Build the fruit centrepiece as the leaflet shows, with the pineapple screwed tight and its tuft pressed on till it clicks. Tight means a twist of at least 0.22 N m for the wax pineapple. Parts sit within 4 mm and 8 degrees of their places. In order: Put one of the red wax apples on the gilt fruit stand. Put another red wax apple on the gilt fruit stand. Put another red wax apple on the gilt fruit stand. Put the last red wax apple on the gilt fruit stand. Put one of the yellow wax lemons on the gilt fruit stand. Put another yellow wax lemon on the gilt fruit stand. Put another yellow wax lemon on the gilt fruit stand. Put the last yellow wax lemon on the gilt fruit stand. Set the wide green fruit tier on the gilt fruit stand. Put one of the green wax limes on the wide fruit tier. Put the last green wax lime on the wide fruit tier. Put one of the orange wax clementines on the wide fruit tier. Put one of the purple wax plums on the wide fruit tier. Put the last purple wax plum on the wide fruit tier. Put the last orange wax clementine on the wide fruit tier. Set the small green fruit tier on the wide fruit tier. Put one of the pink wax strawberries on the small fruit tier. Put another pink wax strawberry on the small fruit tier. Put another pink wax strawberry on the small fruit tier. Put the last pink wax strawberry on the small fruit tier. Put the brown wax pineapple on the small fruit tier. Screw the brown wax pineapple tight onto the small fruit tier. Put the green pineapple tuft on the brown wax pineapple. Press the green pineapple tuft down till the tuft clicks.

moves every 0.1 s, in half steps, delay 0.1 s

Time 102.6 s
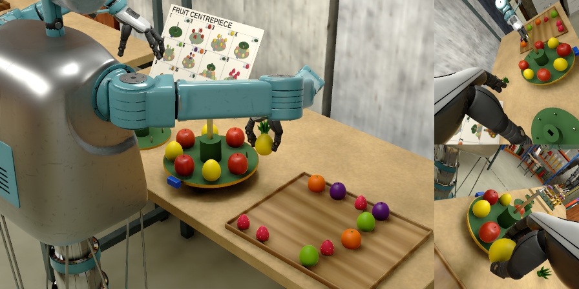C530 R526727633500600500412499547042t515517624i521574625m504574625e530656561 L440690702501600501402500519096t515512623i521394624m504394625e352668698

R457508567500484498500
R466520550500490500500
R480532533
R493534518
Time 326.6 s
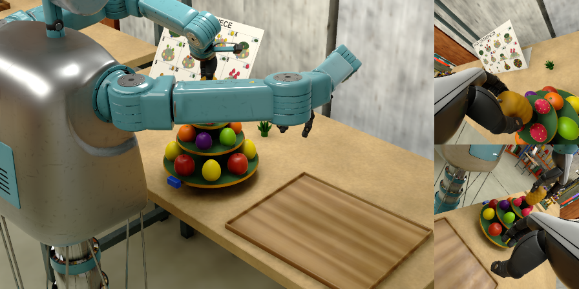C530 R545705612499600500415499552042t515518624i521575626m504575625e532649543 L491691648499600500503500400046t515482624i521420625m504423625e433634664

L500500498500562500500t500494499e468508548
L500498498500570500500e462510553
L500500500500572500500
L500500498500572500500
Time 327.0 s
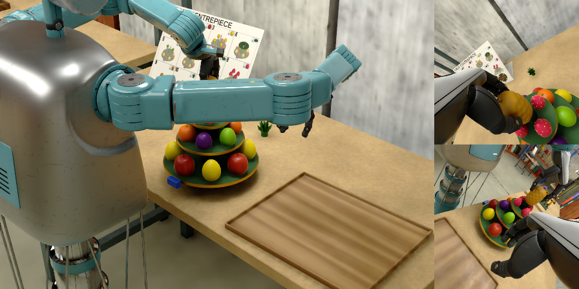C530 R545706612499600500415499552042t515518624i521575626m504575625e532649543 L491691649499600501457500410045t515482624i521420625m504423625e425635675

L500498498498572500500
L500500498498572500500
L500500498498572500500e451504542
L500498498500572500500
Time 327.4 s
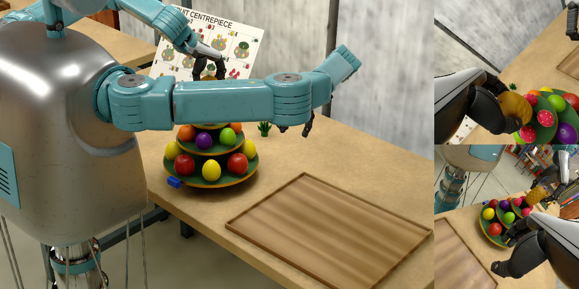C530 R545705612499600500415499552042t515518624i521575626m504575625e532649543 L491691649500600501421500439045t515482624i521421625m504423625e417636683

L500500498500572500500
L500500498498572500500
L500500498498572500500
L500500498500572500500
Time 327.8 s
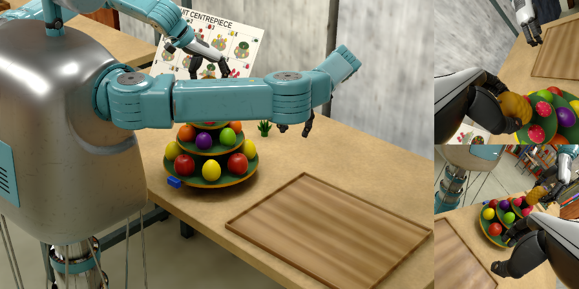C530 R545706612499600500415499552042t515518624i521575626m504575625e532649543 L491691649500600501401500487045t514483624i521421625m504423625e408638690

L500500498500572500500
L500500498500572500500t502493500
L500500498500574500500
L498500498500574500500
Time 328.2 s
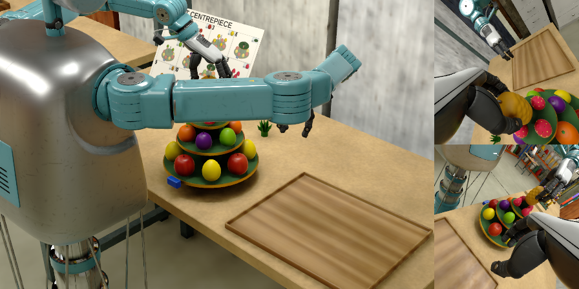C530 R545705612499600500415500552042t515518624i521575626m504575625e532648543 L491691649500600500407500538046t515483624i521421625m504423625e405644692

L498500498500574500500
L498500496502574500500
L498502498502574500500e546508469
L498502498500574502500e551498464
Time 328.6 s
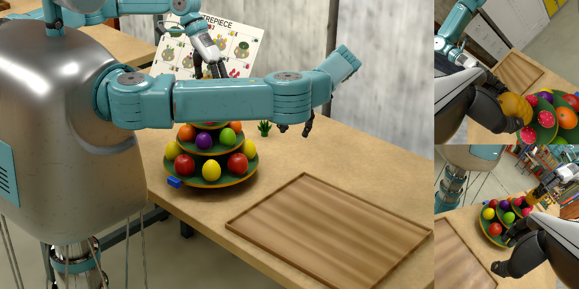C530 R545705612499600500415500552042t515518624i521575626m504575625e532648543 L491691649501600500439501580046t517484625i521422625m504424625e411651689

L500502498502574502500t498492499i500502500m501503500
L500502500502574500500
L498502500502574500500t495491499
L498502500502566502500t493492499e557478434
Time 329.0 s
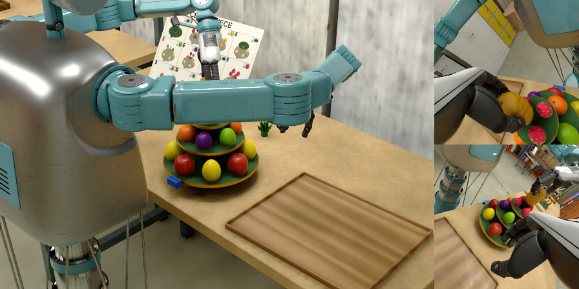C530 R545705612500600500415500552042t515518624i521575626m504575625e532649543 L491691649501600499488501599046t520484625i521422625m504424625e422651680

L500502500502554502500e549470437
L504500498502536500500t490492498
L504500498502518500500
hold
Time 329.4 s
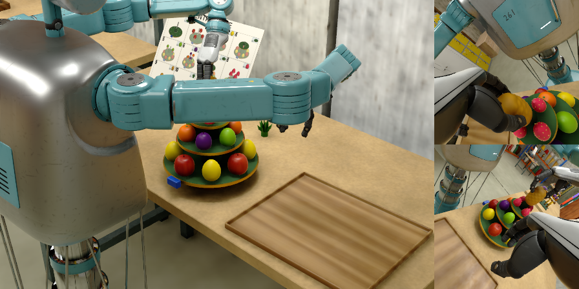C530 R544705612500600500415500552042t515518624i521575626m504575625e532649543 L491691649501600499525501597046t522484625i521423625m504423626e431647669

hold
hold
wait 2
L500500498502502500500
hold
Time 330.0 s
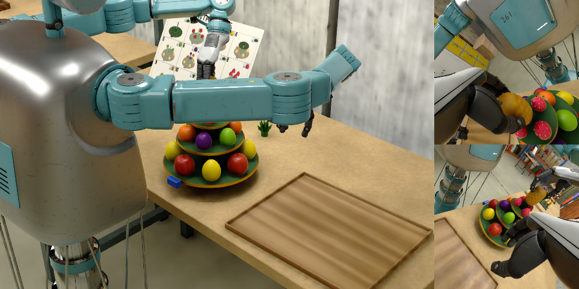C530 R544705612500600500415500552042t515518624i521575626m504575625e532649543 L491691649500600499527501596046t520485624i521422625m504423626e432647668

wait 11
Lt495495500i501501500m501502500
Lt499499500i500501500m500501500
Lt500501500i500499500m500499500
Lt500501500i499498500m500498500
Lt499501500i500497500m500497500
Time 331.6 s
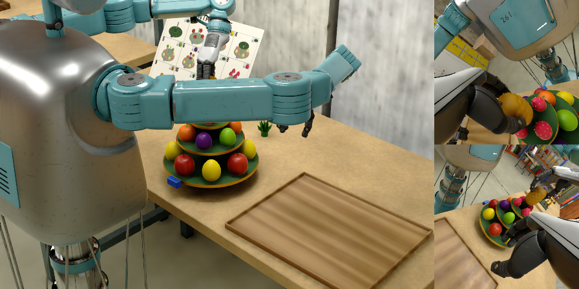C530 R545705612499600500415500552042t515518624i521575626m504575625e532649543 L491691648501600499528501596048t521486625i521422625m504423626e432647668

L500502500t499502500i500496500m500497500
Lt497507500i500493500m500491500
Lt495514500i500488500m500487500
Lt495512500
